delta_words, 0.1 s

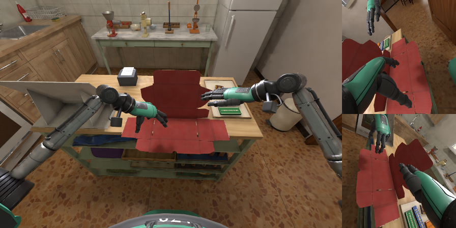R 208 382 356, -8 99 6, -79 -10 60, 29, tips 55 104 74, 27 143 97, 4 153 102, -18 145 98, -40 122 85. L -83 442 332, 4 100 1, -96 4 -27, 96, tips 15 12 123, 24 -106 124, 6 -107 125, -10 -40 66, -21 -39 60. Base. Head 2 45. Camera 1394, 0 74 68, 100 0 0

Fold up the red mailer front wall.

R left 8 down 21 near 17 tipaway 1 cw 1 tipleft 2 open 1t500500500i500500500r500500500l500499501 L right 8 down 2 away 9 cw 1 close 12t500488501i500510501m500512500r500500500l500501501 E499500
